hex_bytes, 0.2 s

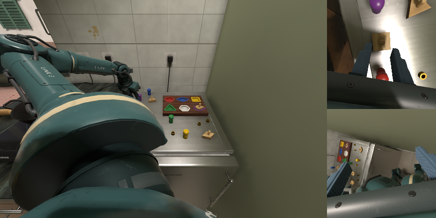R 255 -111 -213, 37 74 56, 44 40 -81, 110. L -172 392 612, 14 94 32, 93 0 -37, 32. Base. Head 60 38. Camera 469, 0 62 79, 100 0 0

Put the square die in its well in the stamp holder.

8008008008008008000008028098CE800800800B4B800800800800800
